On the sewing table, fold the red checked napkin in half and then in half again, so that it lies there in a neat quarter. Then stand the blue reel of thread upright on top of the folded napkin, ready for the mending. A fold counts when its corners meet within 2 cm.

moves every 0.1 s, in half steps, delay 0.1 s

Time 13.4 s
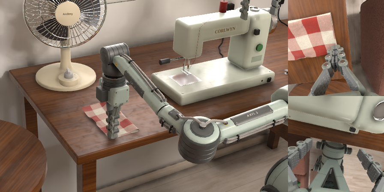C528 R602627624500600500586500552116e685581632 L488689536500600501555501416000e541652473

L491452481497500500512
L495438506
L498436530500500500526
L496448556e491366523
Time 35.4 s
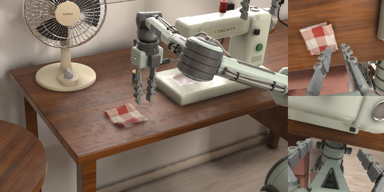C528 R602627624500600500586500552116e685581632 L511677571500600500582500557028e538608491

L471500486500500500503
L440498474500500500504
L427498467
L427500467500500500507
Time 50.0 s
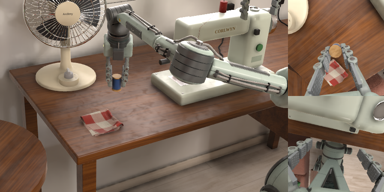C528 R602627624500600500586500552116e685581633 L488672580498597525600500506028e535616493

L479510403
L477514402
L478520408
L483528428
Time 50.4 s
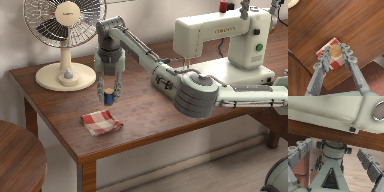C528 R602627624500600500586500552116e685581633 L484675559499597525600500506028e537630479

L486534451
L490534473
L491532489
L492526494
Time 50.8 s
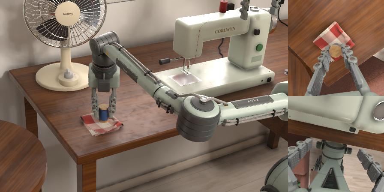C528 R602627624500600500586500552116e685581633 L481682552499597524600500506028e539637475

L491518496
L492510497
L496506499
hold
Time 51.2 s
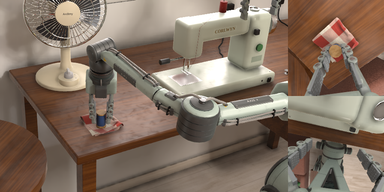C528 R602627624500600500586500552116e685581632 L480685551499597524600500506028e538637475

hold
hold
L501490498
L502482494
L502486487
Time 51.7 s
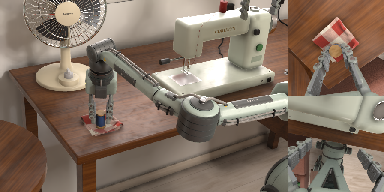C528 R602627624500600500586500552116e685581632 L480684551498597524600500506028e539638475

L502496480
L500506483
L499510492
L500512497
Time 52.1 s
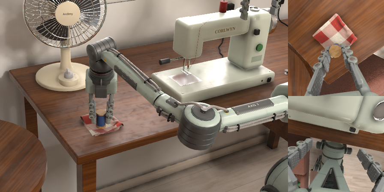C528 R602627624500600500586500552116e685581632 L480683548499597524600500506028e539641473

L500510497
L500506500
hold
hold
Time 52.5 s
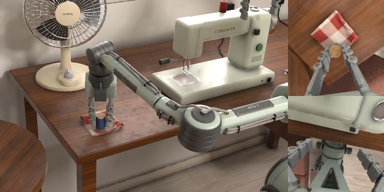C528 R602627624500600500586500552116e685581632 L480685547499597524600500506028e540642473

hold
L500500500500500500526
hold
hold
hold
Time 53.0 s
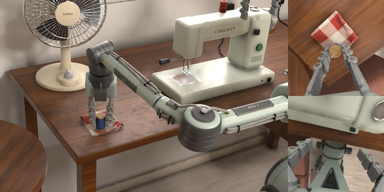C528 R602627624500600500586500552116e685581632 L480685547499597524600500506034e540642473

hold
hold
hold
hold
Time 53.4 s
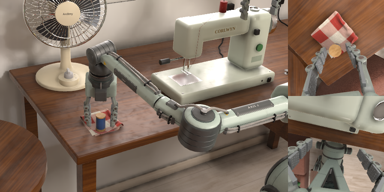C528 R602627624500600500586500552116e685581632 L480685547499597524600500506055e540642473

L500490500
L501470498
L502446494500500500504
L504426491
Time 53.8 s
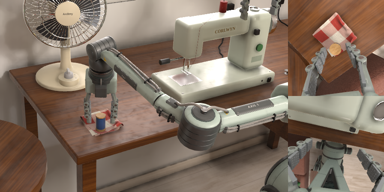C528 R602627624500600500586500552116e685581632 L480679547498597524600500506055e539640474

L510416483500500500507
L517416473
L524424460
L532436449
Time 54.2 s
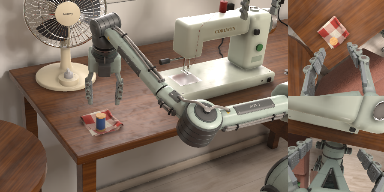C528 R602627624500600500586500552116e685581632 L484660541498597525600501506062e539640473

L530454452498502499503
L521478468e505508489
L514492478498500499500e509502484
L512496479e508498486
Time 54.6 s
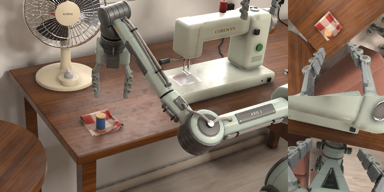C528 R602627624500600500586500552116e685581632 L489654533498597524600501506065e541644471

Re500496503 L511492481e509494484
L508494489e504490488
hold
hold
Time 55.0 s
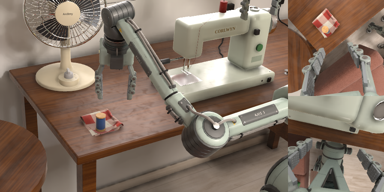C528 R602627624500600500586500552116e685581633 L490653530498597524600500506065e542643469

hold
hold
hold
hold
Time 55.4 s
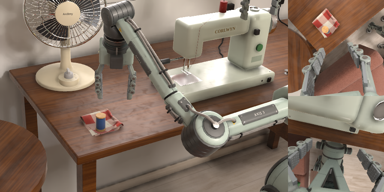C528 R602627624500600500586500552116e685581633 L490653530498597524600500506065e542643469

hold
hold
hold
hold
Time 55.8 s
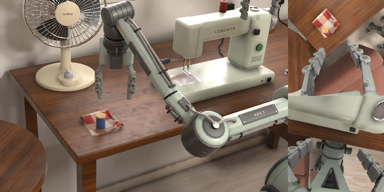C528 R602627624500600500586500552116e685581633 L490653530498597524600500506065e542643469

done
